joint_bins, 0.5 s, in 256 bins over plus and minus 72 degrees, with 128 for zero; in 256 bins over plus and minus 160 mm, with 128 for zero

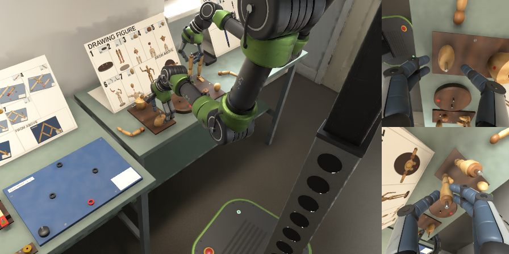R joints 10 12 85 29 -69 132, 592 -259 143, 0 0 -100, -82 -57 0, 16, tips 0 -17 145, 12 16 146, -12 17 146. L joints -26 5 80 -13 -47 -159, 520 30 60, -1 0 -100, 98 -18 -1, 58, tips 0 38 145, 12 -37 147, -12 -37 147. Torso joints 740. Base. Camera -132 820 990, 39 -60 -70, -81 -59 6

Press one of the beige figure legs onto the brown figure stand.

112 119 148 118 125 148 2 128 127 129 128 128 128 128 128 128 128 128 128 128 128 128 119 128 128 128 128 128 128 128 128 128 128 128 128 128
